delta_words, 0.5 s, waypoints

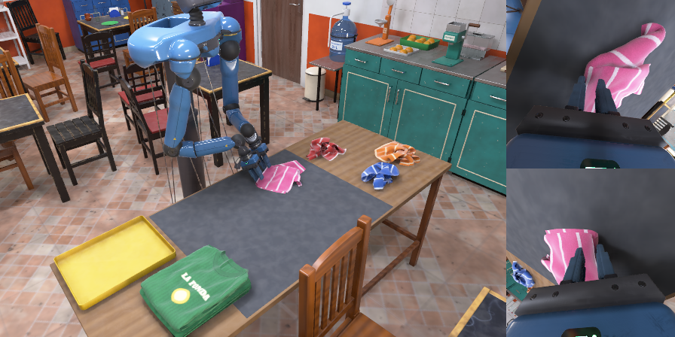R -10 1141 1611, 44 88 -17, -82 47 33, 24. L 33 1143 1723, 43 88 -20, 82 -47 -33, 22. Base. Camera 1981, -2 56 83, 100 3 0

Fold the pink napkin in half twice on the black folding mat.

R left 5 up 29 away 1 tipaway 1 tipleft 3 open 13 L up 30 away 6 tipaway 0 open 15 B500500500
